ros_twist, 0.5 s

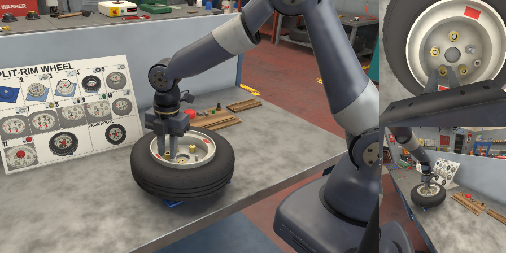R 442 297 88, 0 0 -100, -86 -51 0, 23. Base. Camera -202 661 573, 73 -49 -48, -55 -83 2

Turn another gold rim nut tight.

twist: {linear: {x: 0.001, y: 0.002, z: 0.000}, angular: {x: 0.00, y: 0.00, z: 2.26}}
gripper: {position: 0.023}
cmd_vel: {linear: {x: 0.000, y: 0.000}, angular: {z: 0.000}}
